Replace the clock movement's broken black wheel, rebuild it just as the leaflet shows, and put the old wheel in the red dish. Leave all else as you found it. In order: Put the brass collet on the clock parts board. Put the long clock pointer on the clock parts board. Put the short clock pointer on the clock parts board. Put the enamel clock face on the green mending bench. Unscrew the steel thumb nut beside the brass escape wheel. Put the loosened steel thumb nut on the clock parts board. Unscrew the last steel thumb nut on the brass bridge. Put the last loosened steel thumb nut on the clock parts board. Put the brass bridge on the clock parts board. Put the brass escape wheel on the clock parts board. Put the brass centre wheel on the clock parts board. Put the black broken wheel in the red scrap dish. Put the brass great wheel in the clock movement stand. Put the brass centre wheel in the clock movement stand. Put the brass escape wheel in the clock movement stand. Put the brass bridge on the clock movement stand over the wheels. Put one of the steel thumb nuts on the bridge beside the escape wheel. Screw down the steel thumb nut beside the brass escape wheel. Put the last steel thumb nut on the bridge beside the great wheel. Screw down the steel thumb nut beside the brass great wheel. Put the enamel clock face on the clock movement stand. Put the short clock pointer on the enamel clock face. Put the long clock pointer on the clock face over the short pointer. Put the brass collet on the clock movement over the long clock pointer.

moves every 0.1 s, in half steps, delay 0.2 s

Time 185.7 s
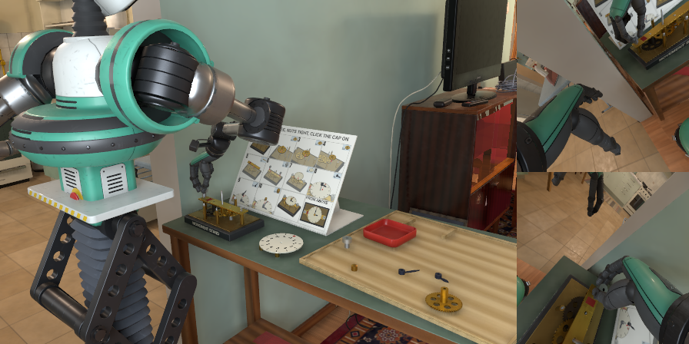C517 R451615598500600502428498569011t523536623i523559624m507565626r490542556l478542550e501548507 L387612595500600500432500427096t515512623i521394624m504394625r487393622l472396602e322557510

R504502500500560500500t495488501i500510500m500506499r500499504l500498503
R502502501500562500500t492486501i500511500l500499503
R499500502500562500500t494490501i501510500r500499507l501498506
R496498500500560500500t497497501i501503501l501499503
R496498500500560500500i500499501r500500504
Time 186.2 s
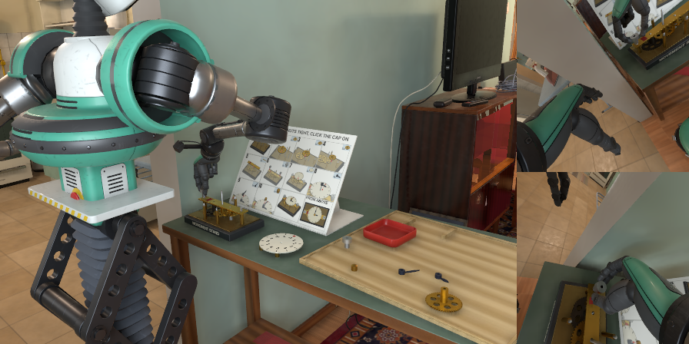C517 R452615598500600502465499594031t518525624i523570625m507572625r490541559l478540553e504547504 L388612595500600500432500427096t515512623i521394624m504394625r487393622l472396602e322557510

R498500499500562500500t500503500i500500501m500499500r500500503l500500504
R497500501502562501500t500507500i500495500m500495500
R498500499500560500500i500494500
R497498498500560500500t500505500i500493500m500495500e456510521
R497500498500560500500t500505500i500494500m500495500
